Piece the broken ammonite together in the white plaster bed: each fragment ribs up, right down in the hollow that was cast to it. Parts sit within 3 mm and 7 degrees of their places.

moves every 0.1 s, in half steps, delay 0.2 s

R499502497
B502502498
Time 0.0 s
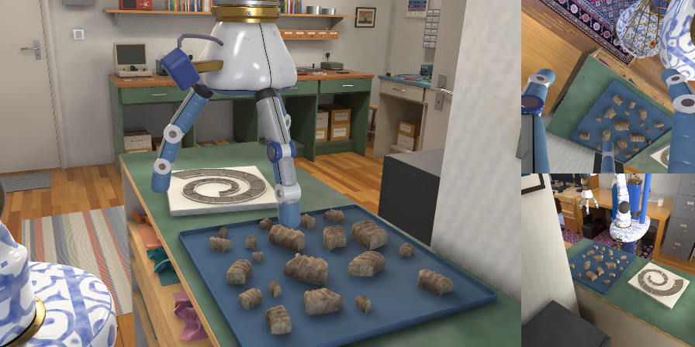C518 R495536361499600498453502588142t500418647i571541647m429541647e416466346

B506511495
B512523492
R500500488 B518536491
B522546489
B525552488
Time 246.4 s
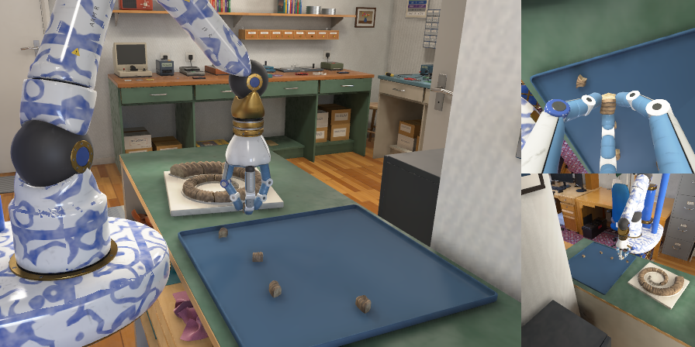C518 R495587478500600502594501465019t500483647i516509647m486508646e438469445

R482502594502470501500
R481508593502470501500
R481506596503472499500i494494496m504498498
R483502597503472499500t500506497i493494496
R482500594503472499500
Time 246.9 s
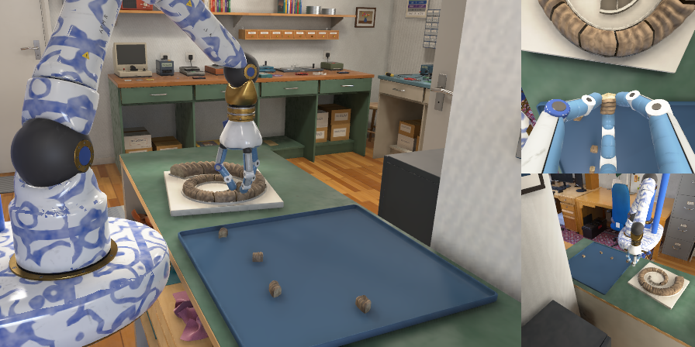C518 R490587505499600502600501492019t500483647i516509647m486508646e438475456

R481498593502470501500i494494497
R479498592502470501500t500505498
R480500590503472499500
R485500581503474499500
R488500572503476499500e509572572
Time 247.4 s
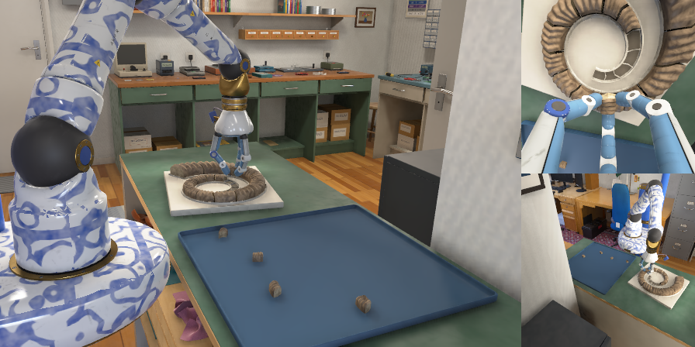C518 R485586532498600501598502519019t500483646i517509647m486508646e439484469

R491500555503482499500
R493502540501488498500
R499512522503492499500m503499499
R502524508
R502534501
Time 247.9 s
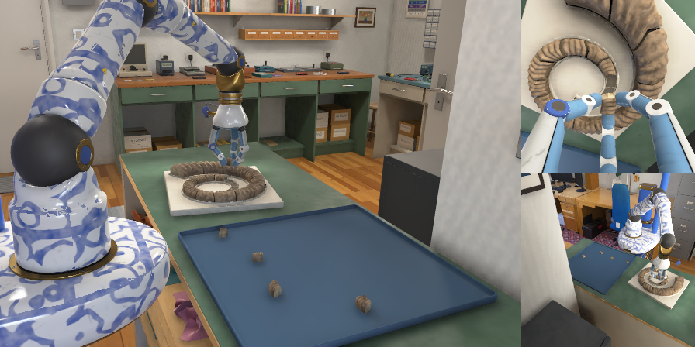C518 R482587547498600501594501534019t500483646i517509647m486508646e439492477

R498540499500500500500
R497538498
R499530495
R500514493
hold
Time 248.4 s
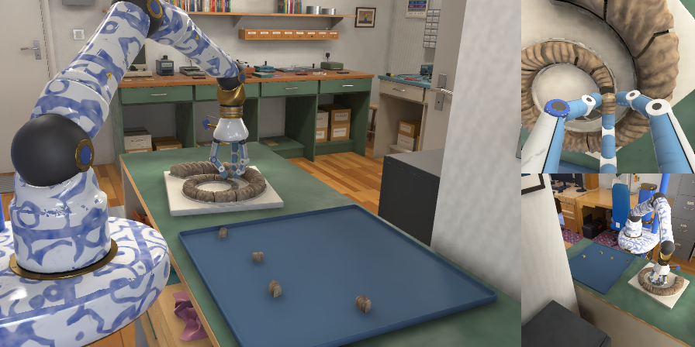C518 R483597548498600501594502535019t500483646i517509647m486508646e441496480

R499500495
Rt501506497i493494496m502499499
hold
R496504495
R493506496
R493506496
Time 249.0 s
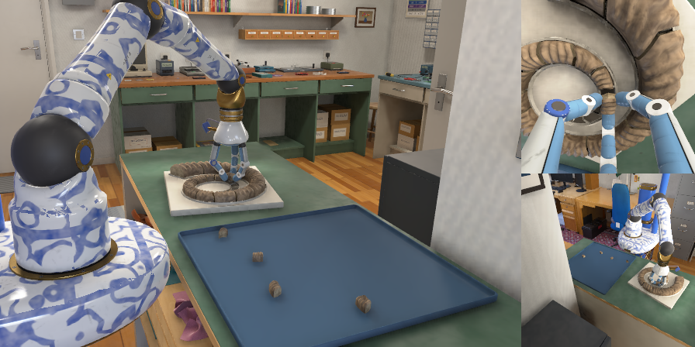C518 R483597548498600501594502534019t500483646i516509646m486508646e441496480

R496506495t500504498i495495497m501499499
Rt500501500i498498499m501500500
Rt500499500i501500500m499500500
Rt500499500i501501500m499501500
Rt500498499i502501500m498501500
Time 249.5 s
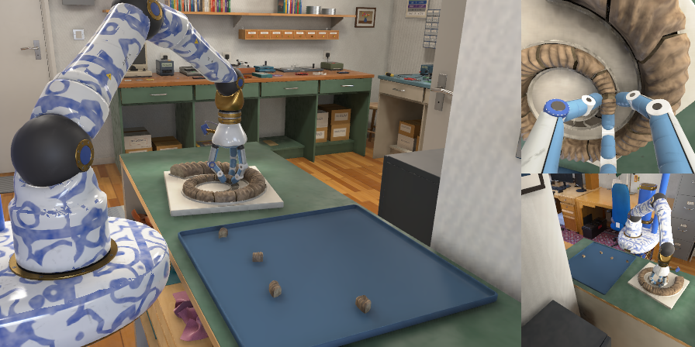C518 R482599548498600501594502534019t500483646i516509646m486508646e441496480

Rt500498500i503501500m498502500
Rt500498500i503501500m498502500
Ri503501500
R498500496500498500500t500499500i501501500m498501500
R497500498500488500500t500499500
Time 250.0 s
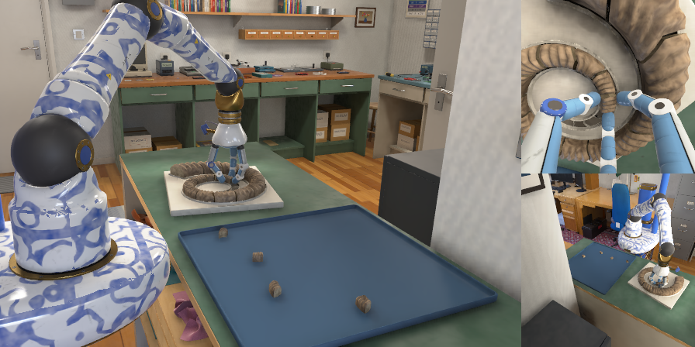C518 R482599548498600501594502534026t500479646i520511646m483510646e441497480

R493500500501478498500t500499500
R487500502503474499500m498500500
R487500502502476501500t500499500
R494500499500484500500m499500500
R496500495m501500500
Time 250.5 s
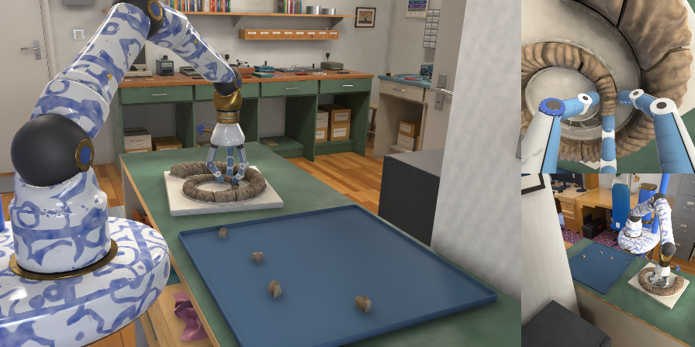C518 R480599549498600502587501549029t500478646i520512646m480511646e441496480

R499500495500504500500
R501498494500510500500m502499500
R504490493500510500500
R504480493500506500500
R501472494500504500500
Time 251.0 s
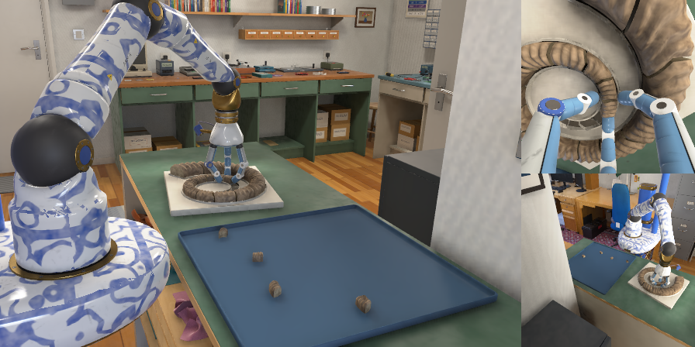C518 R480598549498600501587501549030t500477646i520512646m480512646e441496480

R500470496500504500500m499500500
R500480496
hold
hold
R499500495
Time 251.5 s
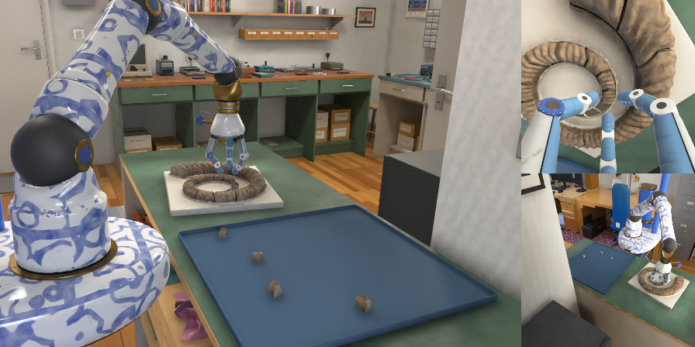C518 R481592549498600501589501547029t500477646i520512646m480511646e440494479

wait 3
R498498496
hold
R499500495
hold
R499500495
R500488493t500499500m500501500
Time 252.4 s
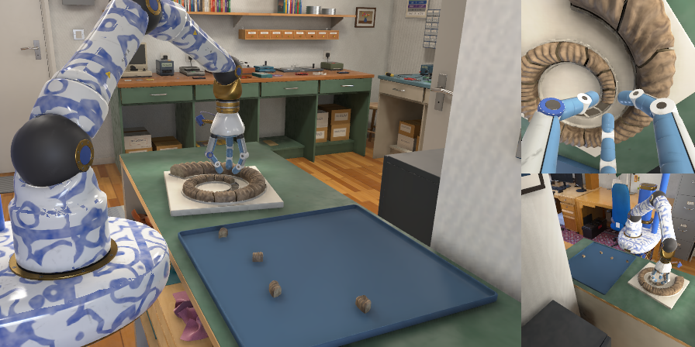C518 R480592549498600501589502547030t500477646i520512646m480511646e440494478

R502466485502502501500
R509460473502508501500
R516478456501514498500
R524496440500518500500
R530498420500524500500
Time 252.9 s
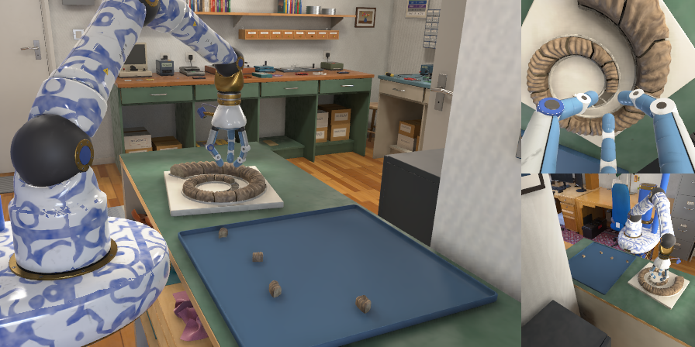C518 R483586544498600502591501541030t500476646i520512646m480512646e440489474

R535498407500528500500
R539498405498530499500
R541500406498532499500e510502499
R540500403500532500500e510502499
R540502400500532500500
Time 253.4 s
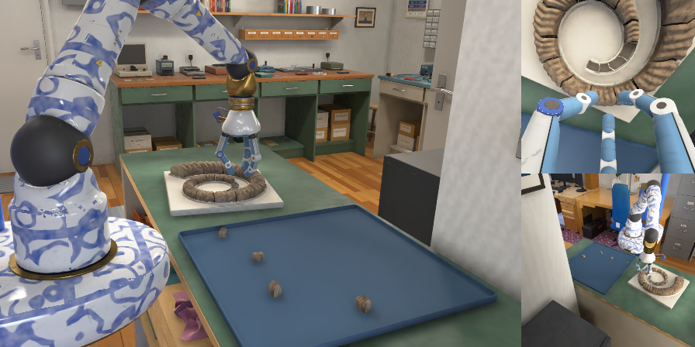C518 R493586521499600502599501516030t500476646i520512646m480512646e441480464

R542504397497532501500
R543504398497532501500
R542502400500532500500
R542498400500532500500
R542496400498532499500
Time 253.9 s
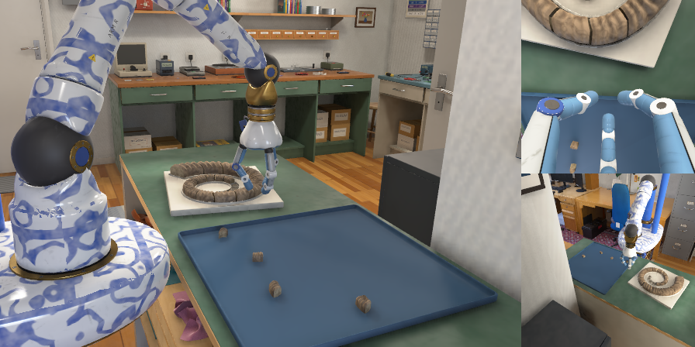C518 R504587494499600503599501486030t500476646i520512646m480512646e445475454

R542498400498532499500
R546502397500532500500
R549504396500532500500
R547504400497532501500
R543502402497530501500e529518514
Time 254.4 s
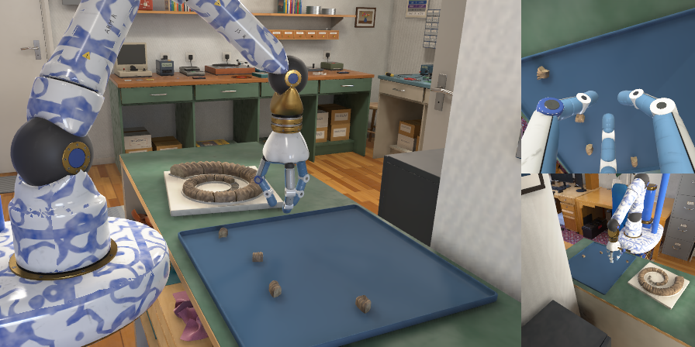C518 R516586470500600503592501460030t500476646i520512646m480512646e449474448

R542500400500530500500e531518511
R543502402500532500500
R546504402498532499500
R546504404498530499500
R544500405500532500500
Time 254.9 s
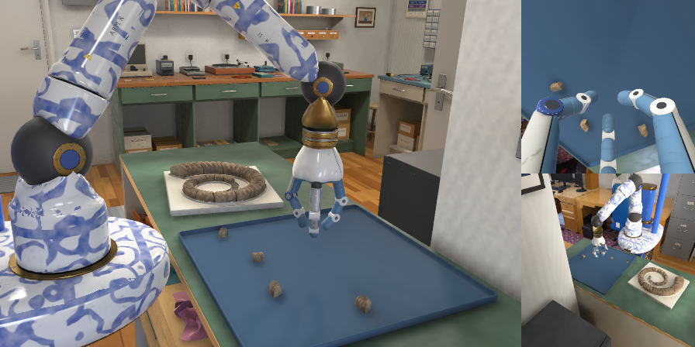C518 R529586441500600502574501432030t500476646i520512646m480512646e461477443

R539508409501530498500
R535526412499528497500
R529536422498524499500
R525536438500518500500
R518532457500512500500
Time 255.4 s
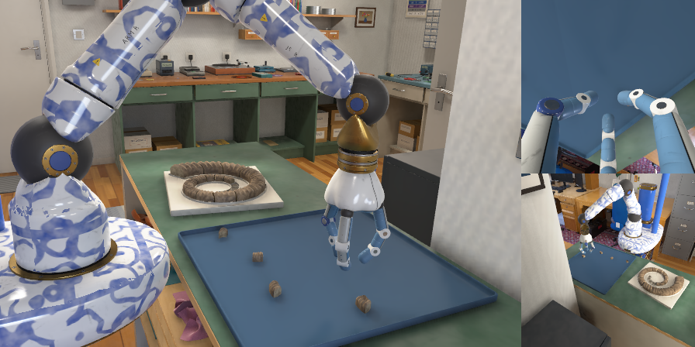C518 R540590417501600502553501415030t500476646i520512646m480512646e475484437

R511528474498506499500
R505520487499504497500
hold
hold
hold
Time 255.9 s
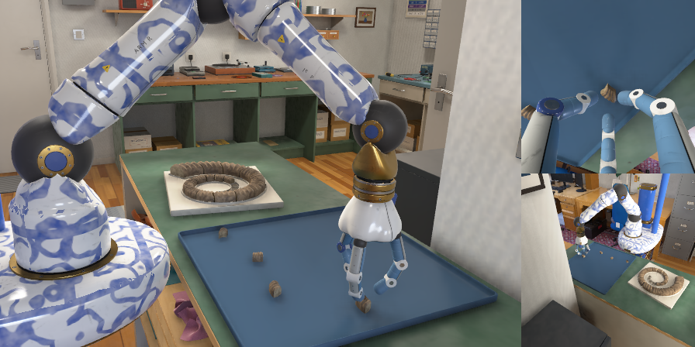C518 R543596411501600502547501412030t500476646i520512646m480512646e480488435

hold
hold
R501504498
hold
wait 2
R500514500
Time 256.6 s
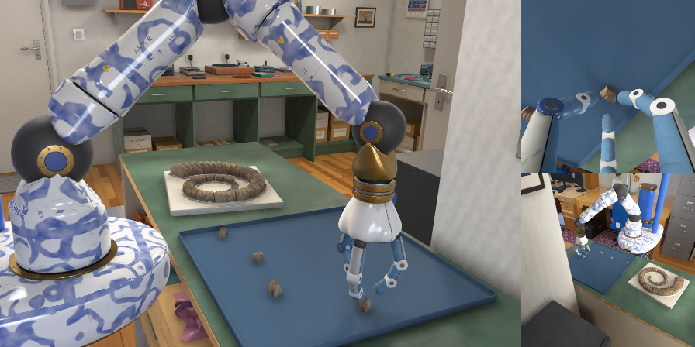C518 R543596411502600502547501412030t500476646i520512646m480512646e480488435

R502526501502498501500
R502530501
R501526498
R499520497
R499514497
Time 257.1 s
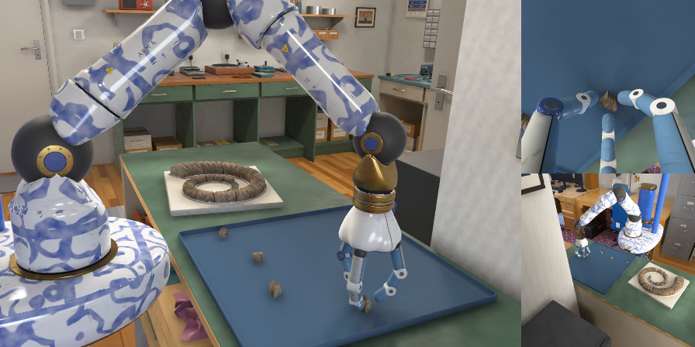C518 R543601412501600502548502412030t500476646i520512646m480512646e482490435

hold
hold
Rt500504500i496498500m503497500
hold
Rt500504500
Rt500504500i496498500m504498500
